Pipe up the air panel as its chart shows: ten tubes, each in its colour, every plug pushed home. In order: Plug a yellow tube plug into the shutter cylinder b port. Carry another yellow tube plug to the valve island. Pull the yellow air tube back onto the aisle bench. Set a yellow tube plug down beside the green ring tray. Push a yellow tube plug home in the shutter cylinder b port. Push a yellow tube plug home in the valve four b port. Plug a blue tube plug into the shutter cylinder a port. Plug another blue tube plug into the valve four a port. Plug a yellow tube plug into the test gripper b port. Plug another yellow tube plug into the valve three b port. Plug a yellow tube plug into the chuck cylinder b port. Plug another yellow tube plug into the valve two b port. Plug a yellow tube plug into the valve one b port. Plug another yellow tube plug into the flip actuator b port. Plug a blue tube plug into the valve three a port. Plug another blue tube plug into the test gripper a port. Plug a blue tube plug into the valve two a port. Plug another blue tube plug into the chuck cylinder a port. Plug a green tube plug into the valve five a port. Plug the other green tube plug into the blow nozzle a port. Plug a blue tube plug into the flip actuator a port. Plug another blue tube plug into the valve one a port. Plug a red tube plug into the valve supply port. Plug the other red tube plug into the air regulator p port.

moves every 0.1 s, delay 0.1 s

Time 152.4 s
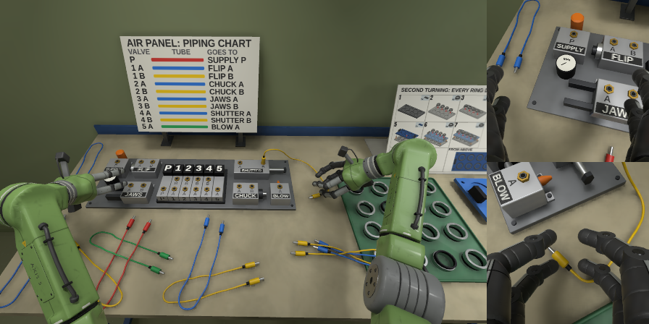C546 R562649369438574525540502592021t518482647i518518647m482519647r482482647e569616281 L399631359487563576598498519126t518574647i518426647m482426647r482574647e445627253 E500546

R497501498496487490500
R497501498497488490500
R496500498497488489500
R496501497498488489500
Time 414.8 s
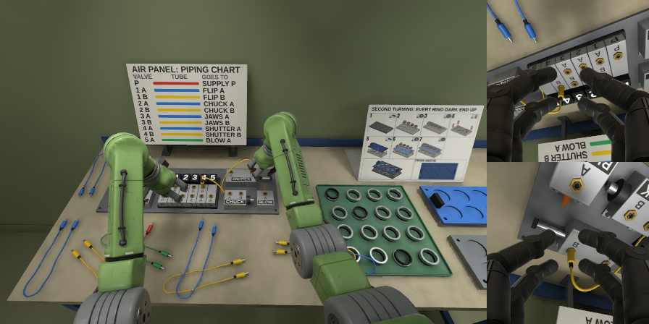C546 R519661390491596525411503454021t519481646i518519646m482519647r482481647e540624303 L445650359512595530409498541022t518519647i518481646m482481647r482519647e449621271 E500546

R512484486501500501500
R512484485501500501500
R512485484501500501500
R512487483
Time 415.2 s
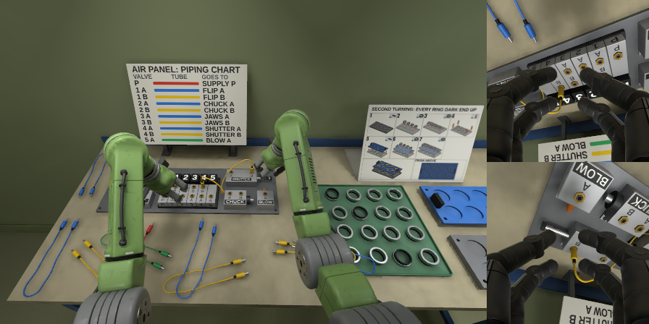C546 R524654384490596527411503454021t519481646i518519646m482519647r482481647e543626299 L445650359512595530409498541022t518519647i518481646m482481647r482519647e449621271 E500546

R513489482500500501500e506507493 Le500499502
R513490481501500501500
R513490481
R513490482
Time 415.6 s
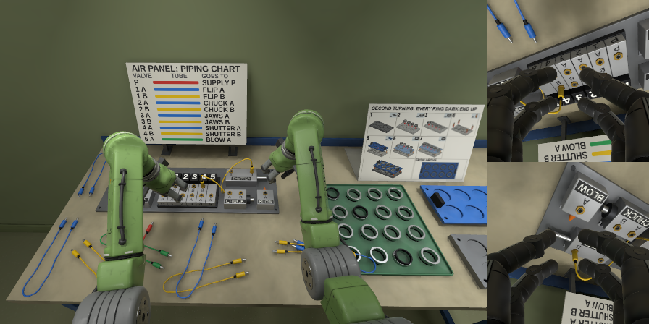C546 R529649377489595529411503454022t519481646i518519646m482519647r482481647e545629294 L445649359512595530409498541022t518519647i518481646m482481647r482519647e449620271 E500546

R512491482500500500500
R511493483
R509495485500500501500
R507497489
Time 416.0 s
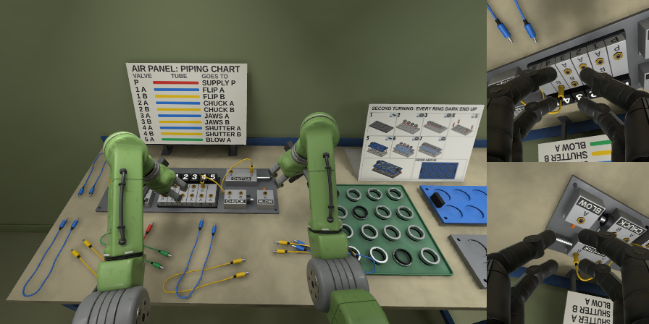C546 R534646370488595530411503454022t519481646i518519646m482519647r482481647e548630289 L445649360512595530409498541022t518519647i518481646m482481647r482519647e449620271 E500546

R504498494500500500500
hold
hold
hold
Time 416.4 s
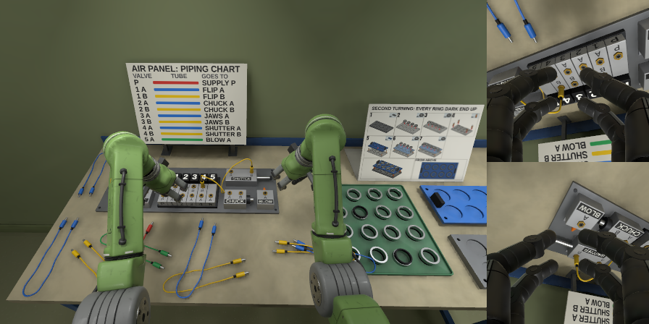C546 R535646369488595530411503455022t519481646i518519646m482519647r482481647e548631287 L445649360512595530409498541022t518519647i518481646m482481647r482519647e449620271 E500546

hold
hold
R499499499
hold
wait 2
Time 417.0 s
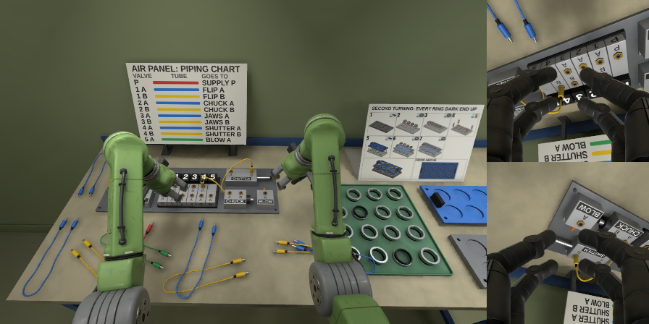C546 R535645369488595530411503454022t519481646i518519646m482519647r482481647e548631288 L445649360512595530409498541022t518519647i518481646m482481647r482519647e449620271 E500546

B496500500
B485503500
B470507500
B457511500
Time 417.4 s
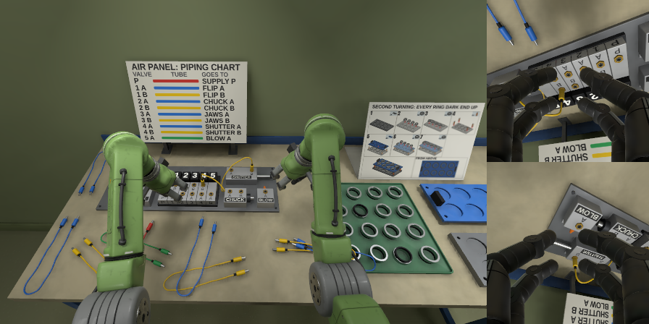C546 R534646367488595529411502454022t519481646i518519646m482519647r482481647e548630286 L445650358511595530409498541022t518519647i518481646m482481647r482519647e448620270 E500546

B448512500
B443513500
R499499498 B445513500
B454511500
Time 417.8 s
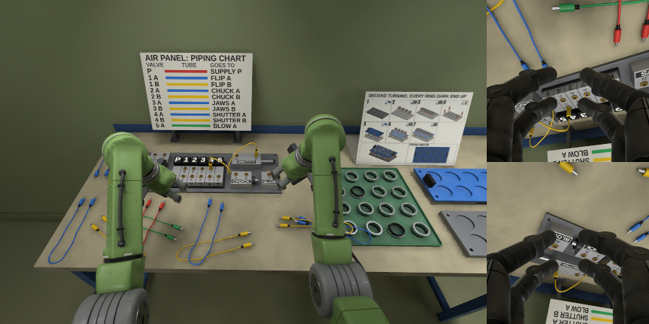C545 R535645368488595530411503454022t519481646i518519646m482519647r482481647e549631291 L445649359512594531409498541022t518519647i518481646m482481647r482519647e450620274 E500546

B467508500
B482504500
hold
hold
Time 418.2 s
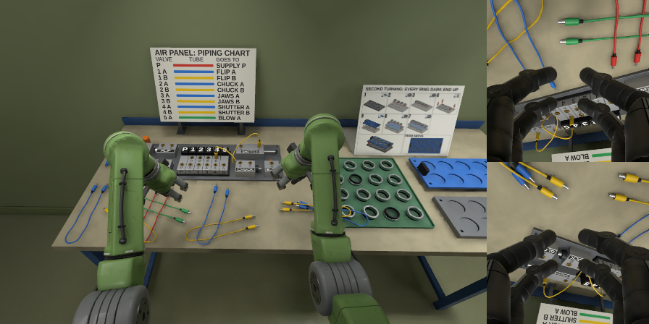C545 R535645370488595530411503455022t519481646i518519646m482519647r482481647e549631291 L445649361512594531409498541022t518519647i518481646m482481647r482519647e449620274 E500546

hold
hold
hold
hold
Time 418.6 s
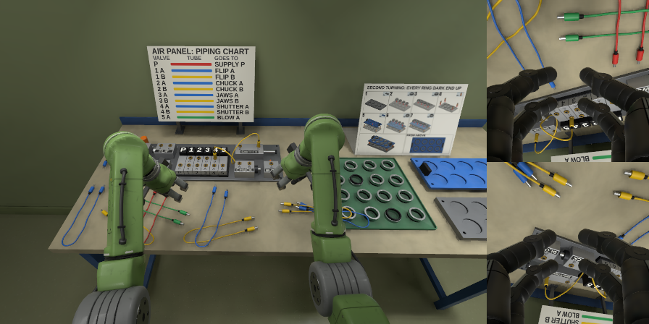C546 R534646368488595529411503454022t519481646i518519646m482519647r482481647e548630286 L445650359511595530409498541022t518519647i518481646m482481647r482519647e448620270 E500546

hold
hold
hold
hold
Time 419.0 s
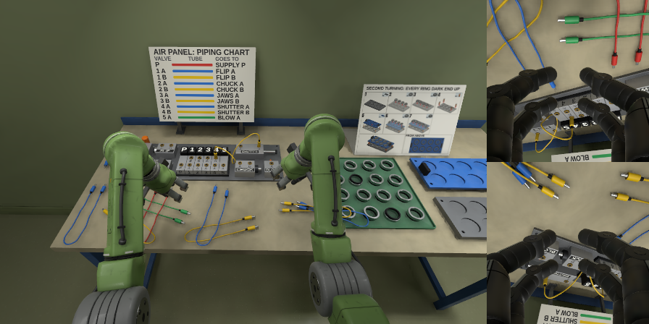C546 R535646369488595530411503454022t519481646i518519646m482519647r482481647e548631288 L445649360512595531409498541022t518519647i518481646m482481647r482519647e449620272 E500546

R498499500500503501500m500498499r500502499
R495499501500507503500m500499500r500501500
R491500503501511505500
R490501506501514506500
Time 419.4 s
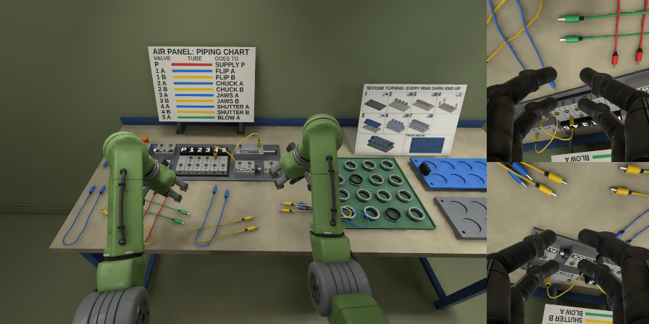C546 R533646370487594530408500460022t519481646i518519646m482518646r482482646e548631288 L445649359511595531409498541022t518519647i518481646m482481647r482519647e449620271 E500546

R489501507501516507500
R488502508501517507500
R488502507502518507500
R488502507502518508500
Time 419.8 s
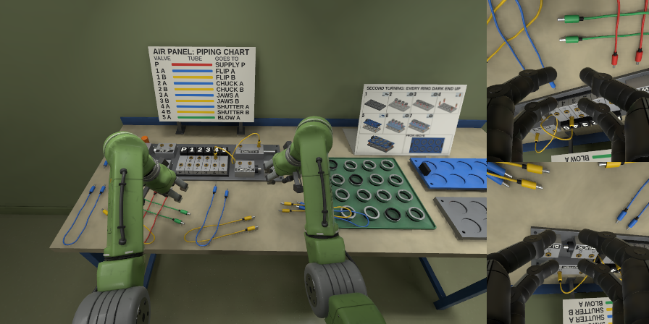C546 R528647373486593535402491483022t519481646i518519646m482518647r482482647e546632288 L445649360511595530409498541022t518519647i518481646m482481647r482519647e449620271 E500546

R488502506502517508500
R488502506501517508500
R488503506501517508500
R488503507502517509500
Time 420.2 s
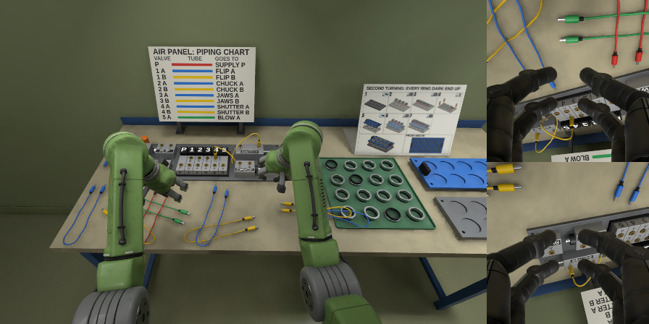C546 R523648377485590540402480508022t519481646i518519646m482518647r482482647e544633287 L445649360512595531409498541022t518519647i518481646m482481647r482519647e449620271 E500546

R489503506502516509500
R490503505501516509500
R489503505501516509500
R489503505502517509500
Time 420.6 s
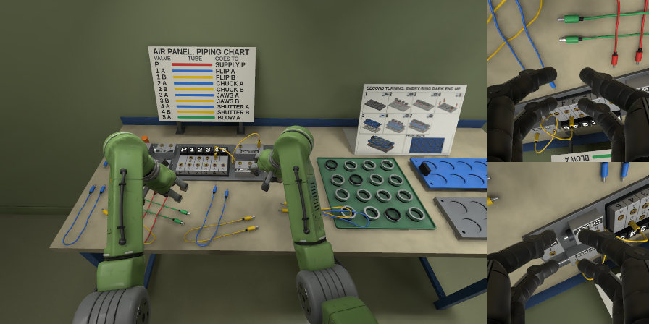C546 R518649380484588545410468530022t519481646i518519646m482518647r482482647e543634285 L445649360512595530409498541022t518519647i518481646m482481647r482519647e449620271 E500546

R490504505502517509500
R490504505501516510500
R490504504501516510500
R490503504502516510500
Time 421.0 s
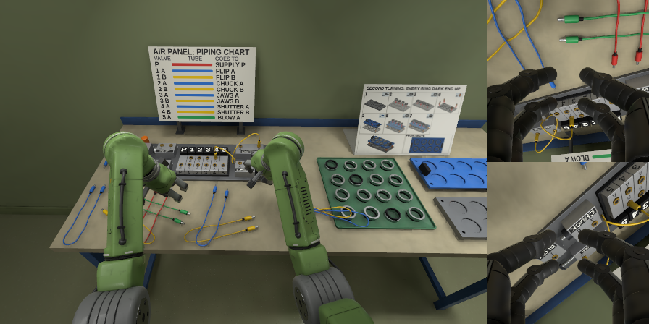C546 R513651384484585550425456550022t519481646i518519646m482518647r482482647e541635284 L445649360512595530409498541022t518519647i518481646m482481647r482519647e449620271 E500546

R490504503502515510500
R491504503502515511500
R491504502502516511500
R491504502502516511500
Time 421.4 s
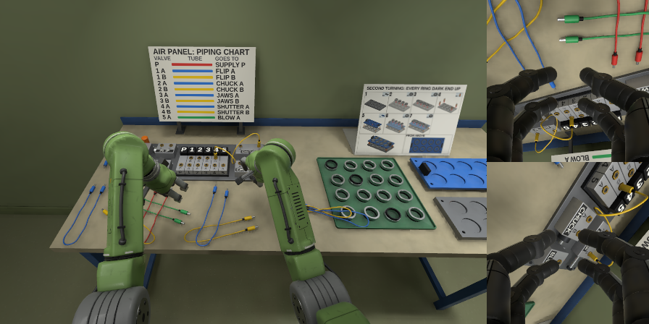C546 R509653386483581556446445564022t519481646i518519646m482518647r482482647e540636282 L445649360512595530409498541022t518519647i518481646m482481647r482519647e449620271 E500546

R491504502502515511500
R491504501501515511500
R491504501501515511500
R492505500502515511500
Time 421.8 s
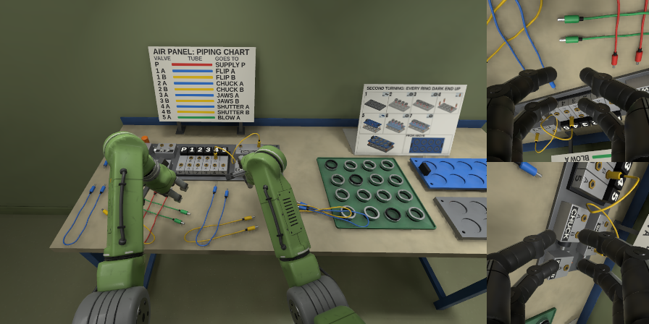C546 R505654387484578561471437572022t519481646i518519646m482518647r482482647e538638280 L445649360512595530409498541022t518519647i518481646m482481647r482519647e449620271 E500546

R492505500502515511500
R493504499502515511500
R493504499502515512500
R493506499502514512500
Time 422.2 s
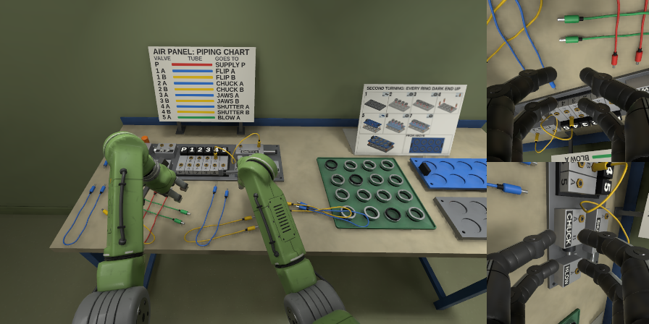C546 R501656388486574566498433574022t519481646i518519646m482518647r482482647e537639278 L445649360512595530409498541022t518519647i518481646m482481647r482519647e449620271 E500546

R493506499502514512500
R492506499502514512500
R493505499503514512500
R493505499503514512500
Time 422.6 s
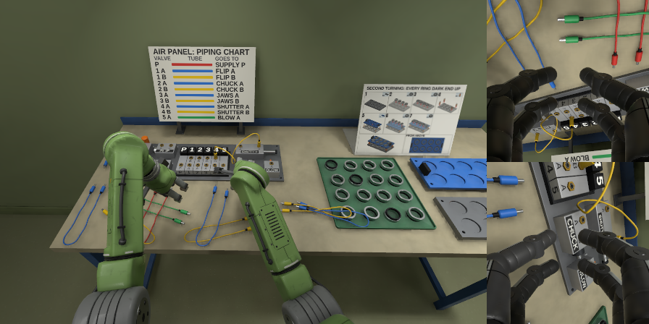C546 R498659389487570571525433570022t519481646i518519646m482518647r482482647e536640276 L445649360512595530409498541022t518519647i518481646m482481647r482519647e449620271 E500546

R493506498503514513500
R494507499503514513500
R494508499503514513500
R493507499503513513500
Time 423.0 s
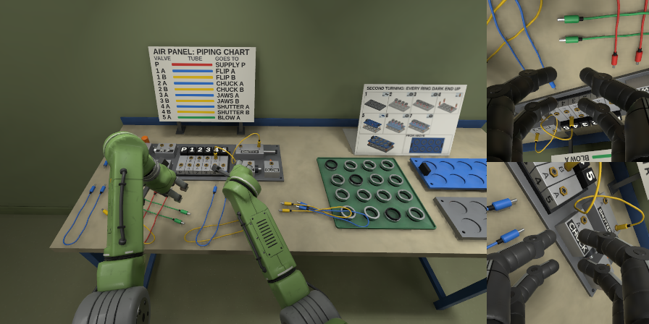C546 R496661389490565576550438560022t519481646i518519646m482518647r482482647e535642274 L445649360512595530409498541022t518519647i518481646m482481647r482519647e449620271 E500546

R493508498503513513500
R493507498503513513500
R494507499503513513500
R494508499503513513500
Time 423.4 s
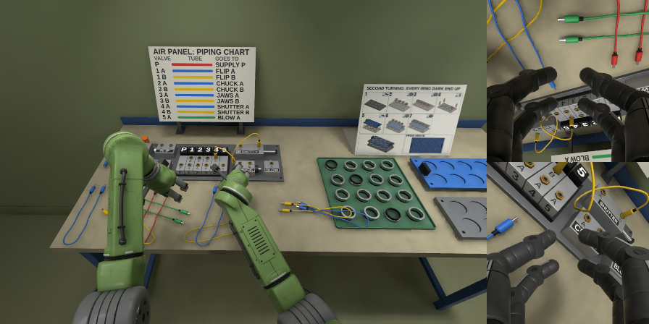C546 R493665389494559580574449544022t519481646i518519646m482518647r482482647e533643272 L445649360512595530409498541022t518519647i518481646m482481647r482519647e449620271 E500546

R495508499503513514500
R495508499504512514500
R494509498504512513500
R494509498504512513500
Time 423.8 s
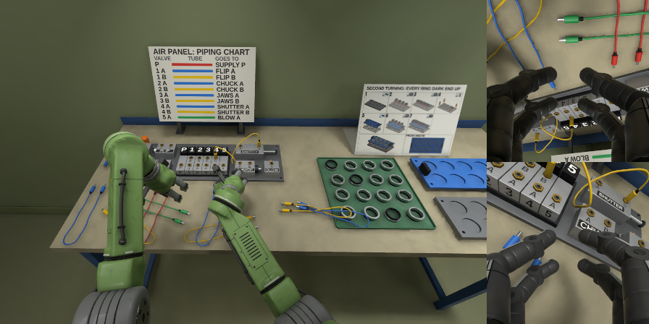C546 R491668389497555583588461529022t519481646i518519646m482518647r482482647e532643272 L445649360512595530409498541022t518519647i518481646m482481647r482519647e449620271 E500546

R495509498504512514500
R495509499504512514500
R496510499504512514500
R496509499505512514500
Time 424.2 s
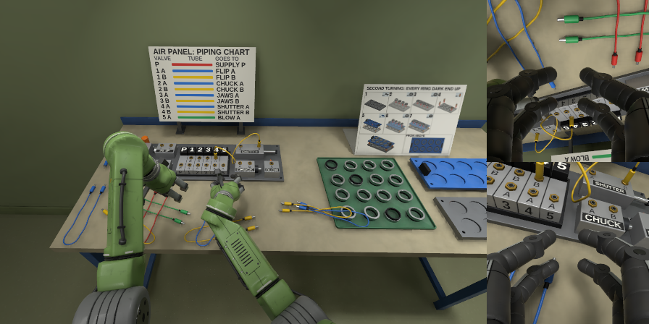C546 R489672389502550586597479511022t519481646i518519646m482518647r482482647e531644271 L445649360512595530409498541022t518519647i518481646m482481647r482519647e449620271 E500546

R496508499505511514500
R497508498504509512500
R497505499503507510500
R498504499502505507500
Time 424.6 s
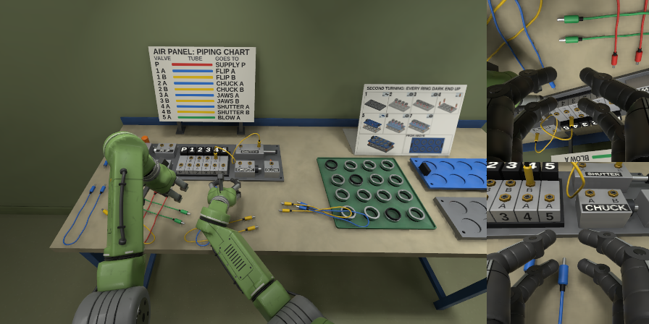C546 R487676389506546589600497495022t519481646i518519646m482518647r482482647e529644271 L445649360512595530409498541022t518519647i518481646m482481647r482519647e449620271 E500546

R499501499501503504500
hold
R501499499
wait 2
R501503497
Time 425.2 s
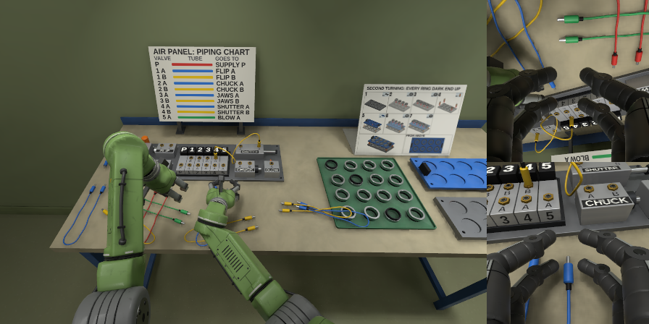C546 R487677389507545589600502492022t519481646i518519646m482518647r482482647e528644272 L445649360512595530409498541022t518519647i518481646m482481647r482519647e449620271 E500546

R501506496
R501509496
R501509496
R501510497
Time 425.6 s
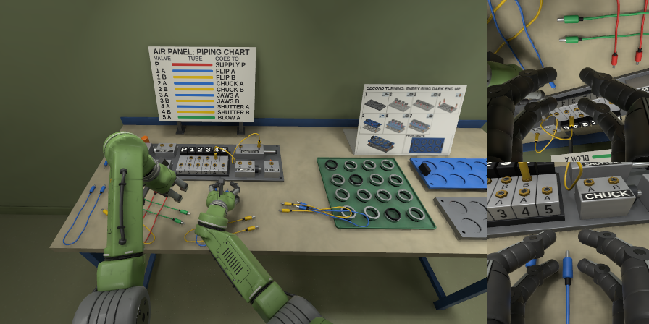C546 R487680388507545589600502492022t519481646i518519646m482518647r482482647e528644271 L445649360512595530409498541022t518519647i518481646m482481647r482519647e449620271 E500546

R501508498
R500504499
hold
R501501499
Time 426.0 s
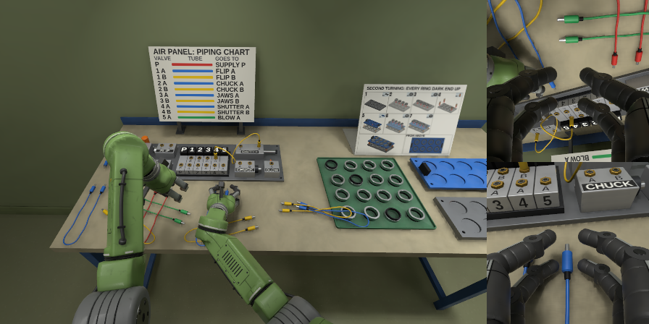C546 R487682388507545589600502492022t519481646i518519646m482518647r482482647e528644271 L445649360512595530409498541022t518519647i518481646m482481647r482519647e449620271 E500546

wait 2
R501501499
Rt500502500i500498500m500497500r500503500
R501502499t500504500i500496500m500495500r500505500
Rr500505500
Rt500504501i500496501m500494500r500505500
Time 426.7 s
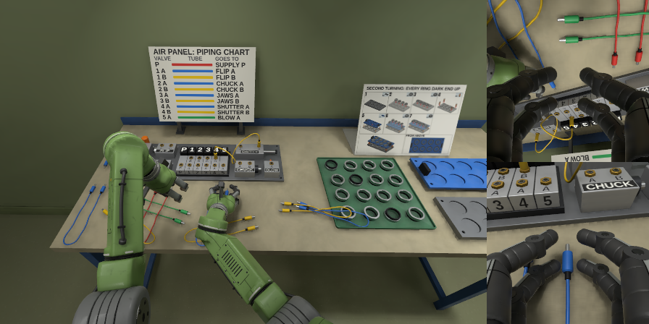C546 R486682388507545589600502492016t519484646i518516646m482517647r482485647e528644271 L445649360512595531409498541022t518519647i518481646m482481647r482519647e449620272 E500546

Rt500504501i500496501m500494500r500505500
Rt500505500i500495500m500493499r500506500
R500502499t500506500i500494500m500493499r500503500
Rt500506500i500494500m500498499r500500499
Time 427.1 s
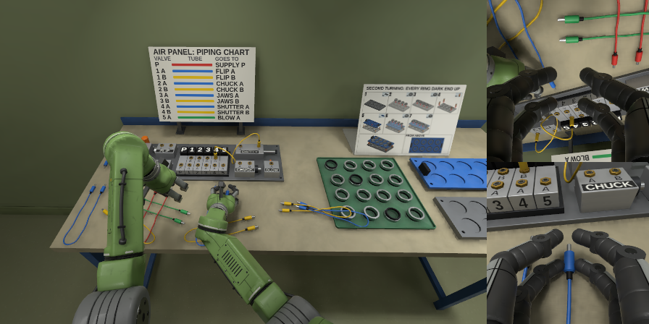C546 R486682388507545589600502492006t519489647i518511647m482514648r482489647e528644272 L445649360512595531409498541022t518519647i518481646m482481647r482519647e449620272 E500546

Rt500506500i500494500r500500499
Rt500502499i500497499m500494498r500505498
Rt500504497i500493496m500488496r500511496
Rt500506496i500491495m500486495r500513495
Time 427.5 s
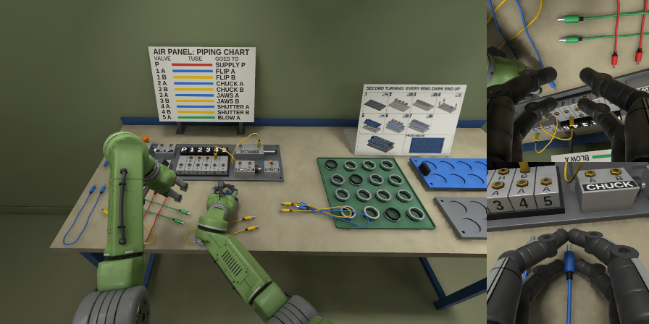C546 R486682388507545589600502491000t519494647i518507647m482514647r482489647e528644272 L445649360512595530409498541022t518519647i518481646m482481647r482519647e449620272 E500546

Rm500486495
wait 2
R501496498
R501489498499499500500
R500479500499498500500
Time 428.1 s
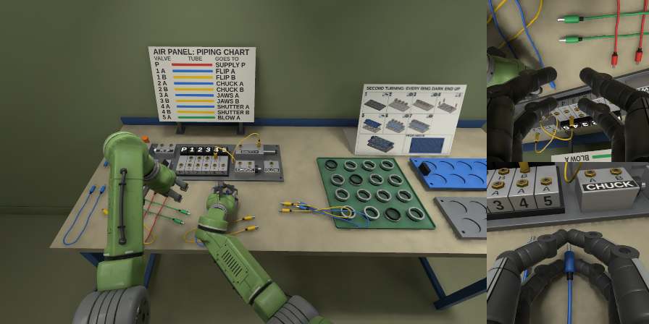C546 R486682388507545589600502492000t519494646i518506646m482513647r482490647e528644271 L445649360512595530409498541022t518519647i518481646m482481647r482519647e449620272 E500546

R500472500499496500500
R502469499499494500500
R503468500500492501500
R505468500500489500500
